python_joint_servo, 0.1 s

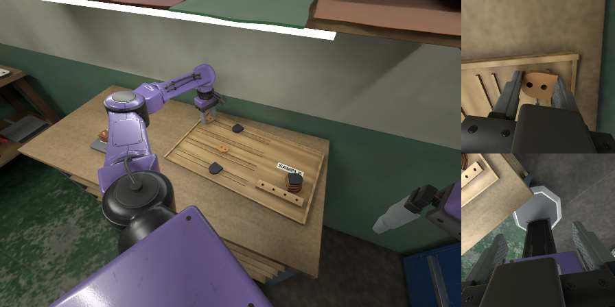R joints 168 25 54 114 5 -96 88, 326 -66 328, 0 0 -100, 0 -100 0, 94. L joints 80 80 90 65 -58 -96 109, 456 643 25, 0 0 -100, 100 10 0, 45. Torso joints 707. Base. Head 50 51. Camera 99 59 597, 41 48 -78, 77 -64 0
right.servo_j([2.940, 0.430, 0.943, 1.992, 0.088, -1.679, 1.533])
right.gripper.move(0.094)
left.servo_j([1.394, 1.404, 1.572, 1.139, -1.013, -1.681, 1.909])
left.gripper.move(0.045)
torso.move(0.707)
base.move(0.000, 0.000, 0.000)
head.move(0.871, 0.888)

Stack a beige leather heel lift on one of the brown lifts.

left.servo_j([1.411, 1.407, 1.579, 1.145, -1.008, -1.711, 1.925])
left.gripper.move(0.035)
